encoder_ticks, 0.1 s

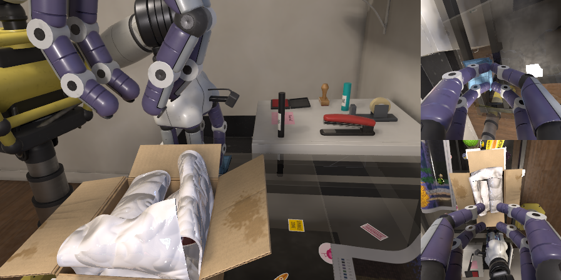R joints 128 29 -104 59 -65 108 17, 817 -369 1050, 0 0 -100, -97 -25 0, 28, tips 30 -27 235, 29 27 234, -29 27 234, -29 -27 235. L joints 112 -6 -101 63 -74 101 -24, 728 -71 790, 1 26 -97, -1 -97 -26, 0, tips 29 9 235, 29 -14 234, -29 -13 235, -29 12 235. Torso joints 349. Camera 1032 -636 1125, -41 82 -40, 91 41 -7
3503,2374,864,2723,1306,3278,2238,28,30,-27,235,29,27,234,-29,27,234,-29,-27,235,3320,1976,903,2765,1209,3199,1777,0,29,9,235,29,-14,234,-29,-13,235,-29,12,235,349

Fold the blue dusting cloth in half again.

3503,2373,864,2721,1306,3279,2238,28,30,-27,235,29,28,235,-29,28,235,-29,-27,234,3318,1985,909,2773,1210,3193,1767,0,30,-15,222,29,20,217,-29,21,217,-29,-22,217,349
